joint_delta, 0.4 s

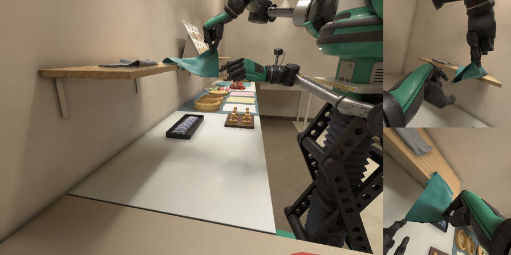R joints 99 42 -91 121 55 -100 77, 454 -131 423, 5 -26 -96, 99 -14 9, 0, tips 4 42 123, 18 45 123, 6 45 63, -10 43 56, -22 42 51. L joints -5 3 -58 113 -86 -62 122, 396 -77 336, 85 -40 -34, -53 -66 -53, 27, tips 15 -18 124, 15 -76 125, 6 -43 74, -10 -41 66, -21 -39 59. Torso joints 430. Base. Camera 426 741 406, 12 -94 -33, -99 -12 0

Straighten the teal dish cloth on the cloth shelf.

R501500501499502499499500t512515496i502491496m500500500r500500500l500500500 L521491506485517502496501t500500500i500500500m500500500l500500500 T499 B500500500
